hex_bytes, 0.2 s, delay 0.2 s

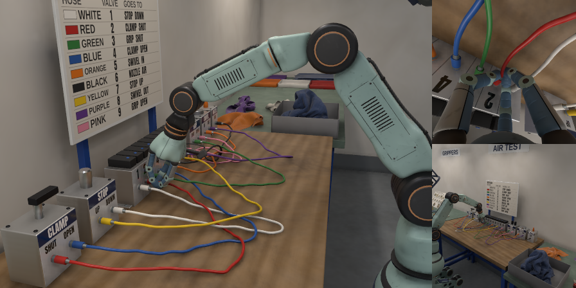R -164 412 966, -38 92 12, -31 0 -95, 3, tips 0 -14 145, 9 -3 149, 4 3 145. Base. Camera 461, 0 30 95, 100 1 0

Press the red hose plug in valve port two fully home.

8747FD7C0800800800A9B80080080080080080080080080080B800800
